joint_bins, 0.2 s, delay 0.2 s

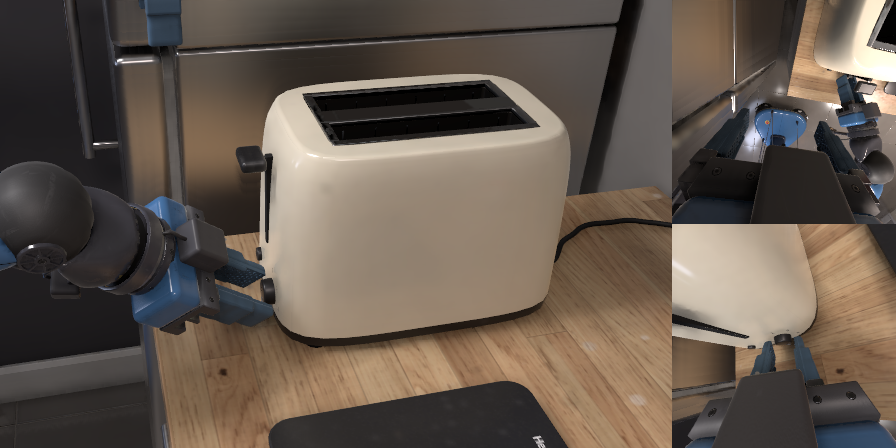R joints -5 21 64 22 -38 5, 713 -104 38, 71 30 -64, 0 -90 -43, 29. L joints -14 50 66 0 -115 14, 665 66 242, 0 0 -100, 0 -100 0, 94. Torso joints 816. Camera 610 -687 489, 25 81 -54, 96 -27 4

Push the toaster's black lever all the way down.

128 128 128 128 128 128 88 128 128 128 128 128 128 255 128
